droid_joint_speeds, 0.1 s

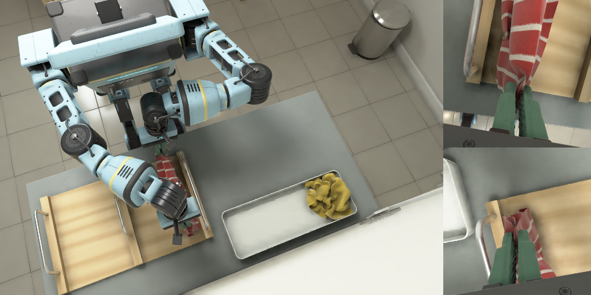R joints 124 -6 -81 35 -96 89 -139, 672 13 160, 21 9 -97, 1 -100 -8, 5. L joints 131 20 -85 115 92 -89 97, 422 9 160, 24 -10 -96, 0 -99 11, 6. Torso joints 410. Base. Camera 828 28 1205, -32 16 -94, 35 94 4

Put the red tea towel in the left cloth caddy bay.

[-0.08, 0.20, -0.01, 0.22, 0.02, 0.00, -0.08, 0.96, -0.06, -0.18, -0.06, -0.11, -0.10, 0.04, 0.07, 0.95, 0.000, 0.000, 0.000, 0.00]
